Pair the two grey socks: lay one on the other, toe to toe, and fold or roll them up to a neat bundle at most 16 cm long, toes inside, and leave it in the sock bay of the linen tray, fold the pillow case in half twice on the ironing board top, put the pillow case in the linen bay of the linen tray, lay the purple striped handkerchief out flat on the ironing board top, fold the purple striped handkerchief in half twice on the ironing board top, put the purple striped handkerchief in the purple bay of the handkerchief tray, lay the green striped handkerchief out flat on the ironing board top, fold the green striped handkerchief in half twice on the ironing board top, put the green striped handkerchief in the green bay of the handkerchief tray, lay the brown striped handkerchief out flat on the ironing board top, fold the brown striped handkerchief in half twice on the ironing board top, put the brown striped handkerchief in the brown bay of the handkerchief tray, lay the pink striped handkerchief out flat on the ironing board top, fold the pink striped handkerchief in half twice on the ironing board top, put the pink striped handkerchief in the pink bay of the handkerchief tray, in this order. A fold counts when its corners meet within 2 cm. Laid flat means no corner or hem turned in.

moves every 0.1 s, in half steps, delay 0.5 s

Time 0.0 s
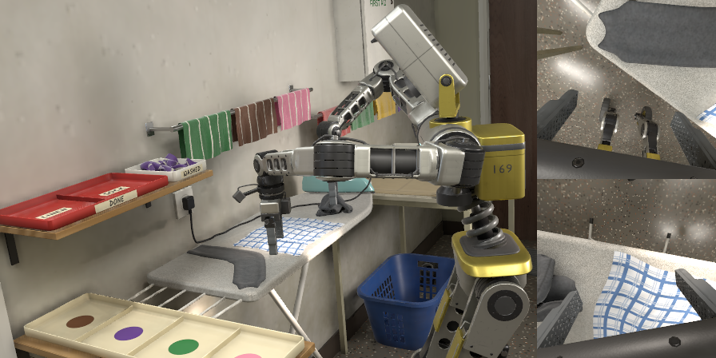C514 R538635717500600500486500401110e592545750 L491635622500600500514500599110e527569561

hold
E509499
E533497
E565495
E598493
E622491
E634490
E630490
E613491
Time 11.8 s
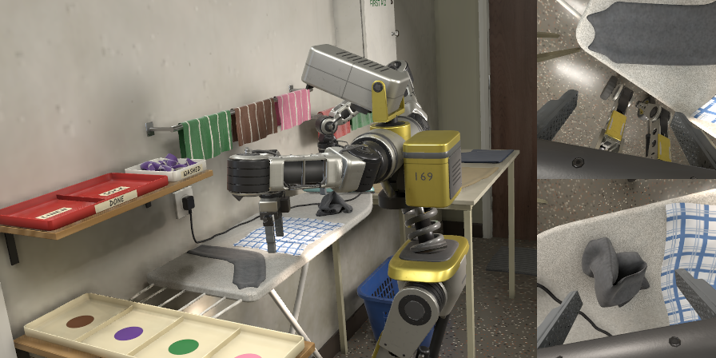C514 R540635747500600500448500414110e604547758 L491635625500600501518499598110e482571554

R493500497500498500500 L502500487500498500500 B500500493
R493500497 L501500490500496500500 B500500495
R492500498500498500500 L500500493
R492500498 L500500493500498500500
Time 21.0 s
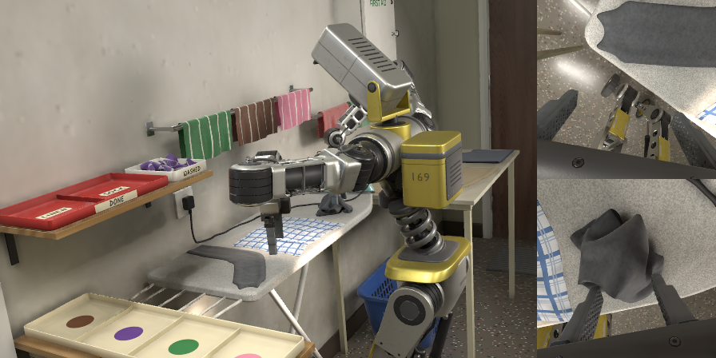C514 R546650749500600500554500584058e599548758 L491635623500600500515500599110e483574551

hold
R499500498500500500490
R500500500500500500490
R500500500500500500494
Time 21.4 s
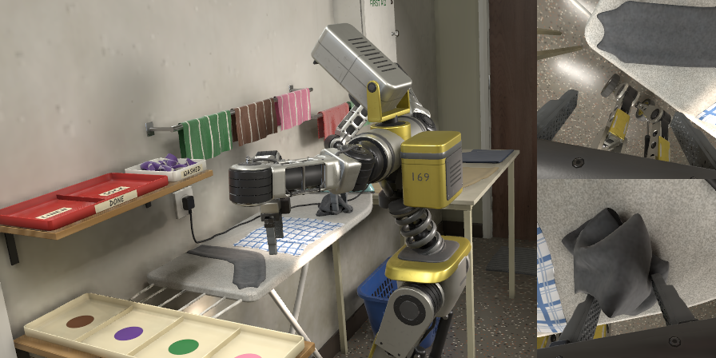C514 R546652750500600500554500584058e598549758 L491635623500600500515500599110e483574551

hold
R500500500500500500490
R500500500500500500490
R500500500500500500496
hold
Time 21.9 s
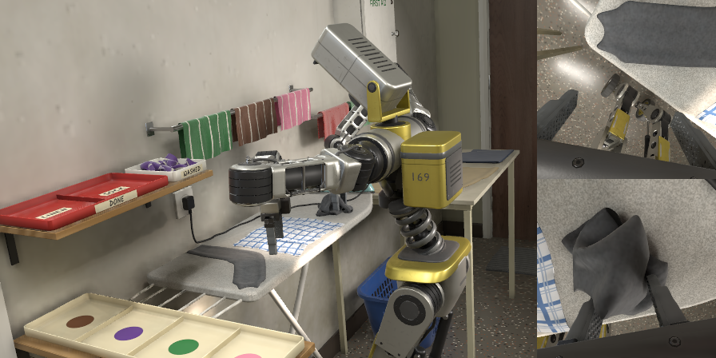C514 R546652750500600500554500584042e598549758 L491635623500600500515500599110e483574551

R500500500500500500490
R500500500500500500490
R500500500500500500495
hold
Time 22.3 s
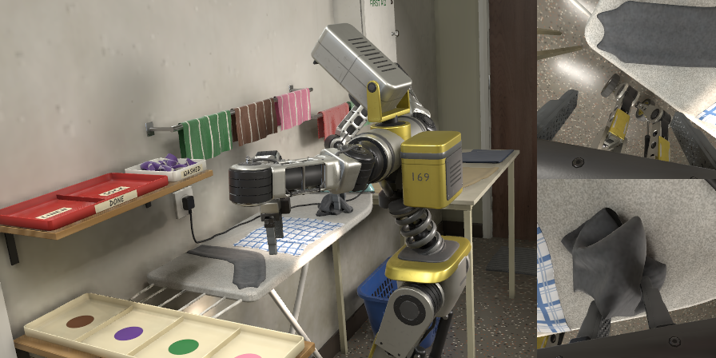C514 R546652749500600500554500584028e598549758 L491635623500600500515500599110e483574551

hold
hold
R500500500500500500493
R500500500500500500493
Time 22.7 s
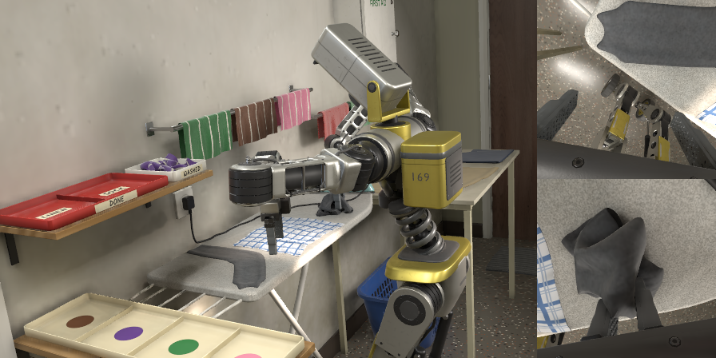C514 R546652749500600500554500584018e598549758 L491635623500600500515500599110e483574551

hold
hold
hold
R500500500500500500490
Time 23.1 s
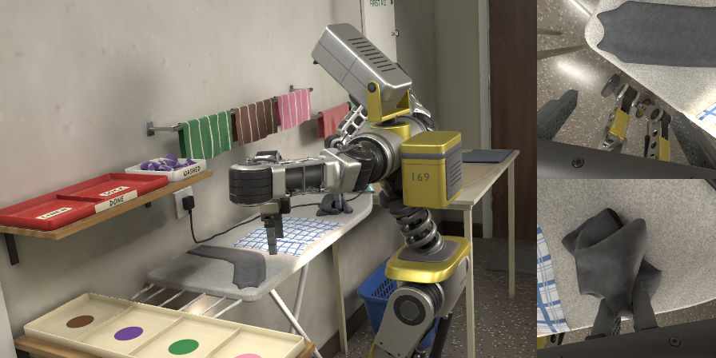C514 R546652749500600500554500584006e598549758 L491635623500600500515500599110e483574551

hold
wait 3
R500484500
R500466503
R498452504
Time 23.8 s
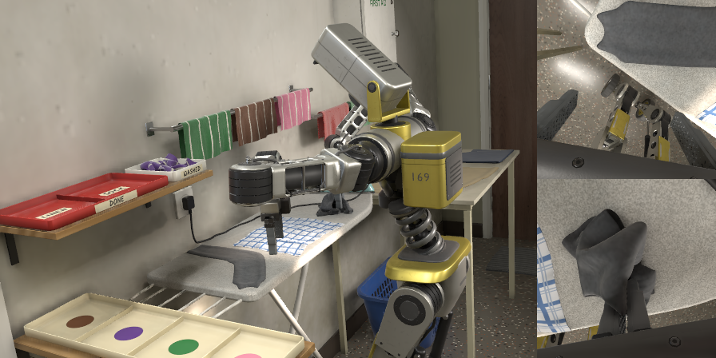C514 R546652750500600500554500584005e598549758 L491635623500600500515500599110e483574551

R498444501
R501438502
R503436503500498500500
R504438502
R504438499500500500500
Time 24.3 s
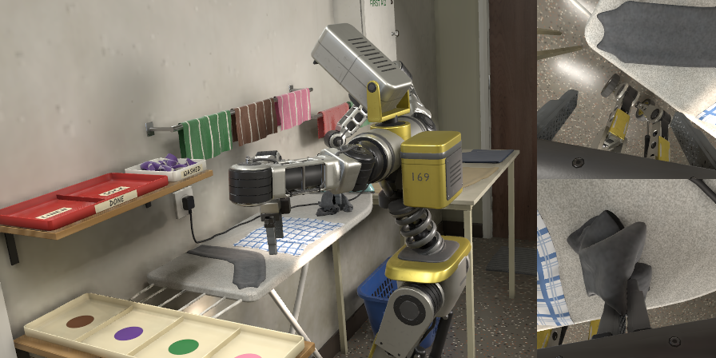C514 R545646750500600500554500584005e602547757 L491635623500600500515500599110e483574551

R503438500501500502500
R501438502501500507500
R499438498501500513500
R499438496500500516500
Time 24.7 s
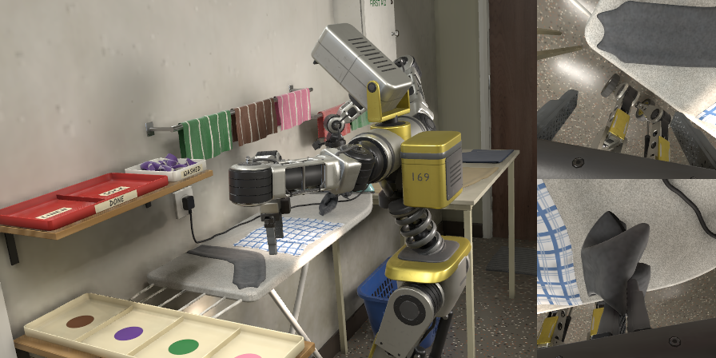C514 R546632750500600500553500585005e610543754 L491635623500600500515500599110e483574551

R496438493500500518500
R494440490500500518500
R494440487500500518500
R492438485502500520500e536518495
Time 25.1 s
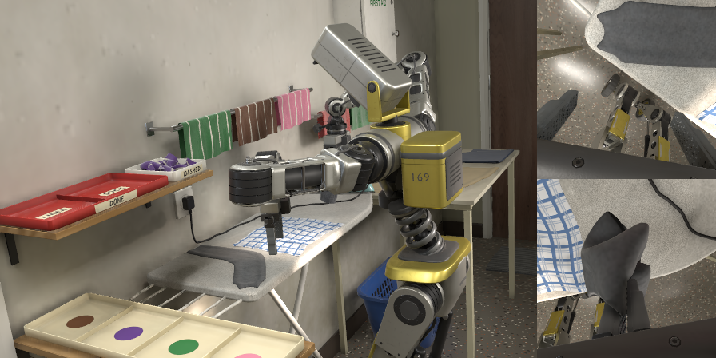C514 R546618750494600501553503585004e618541751 L491635623500600500515500599110e483574551

R488438484502500520500
R485440483500500518500
R484440482499500520500
R488442484499500520500
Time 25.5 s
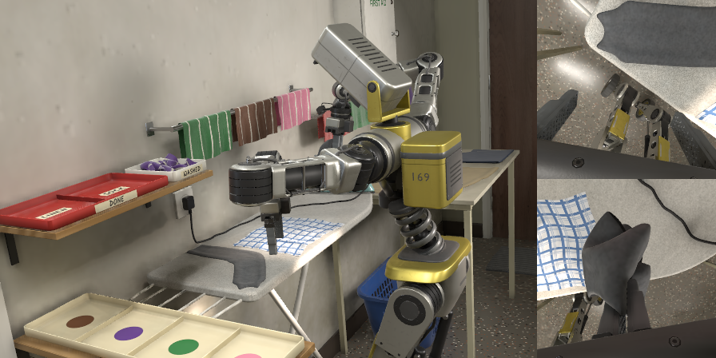C514 R545604748480598501552510585004e628543748 L491635623500600500515500599110e483574551

R492452488500500516500
R494468490501500510500
R495484494
hold
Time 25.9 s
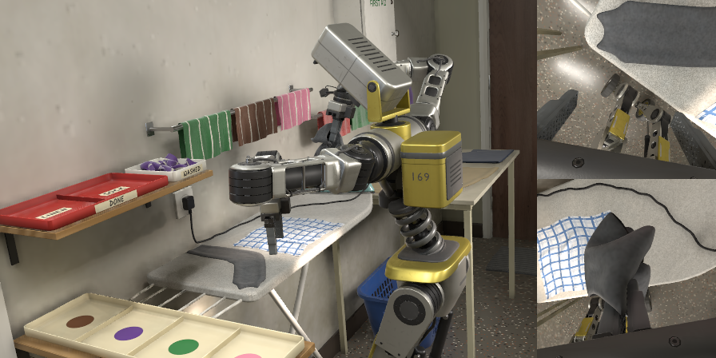C514 R542590744465594502550517585004e633545747 L491635623500600500515500599110e483574551

R498502501498498501500
hold
hold
hold
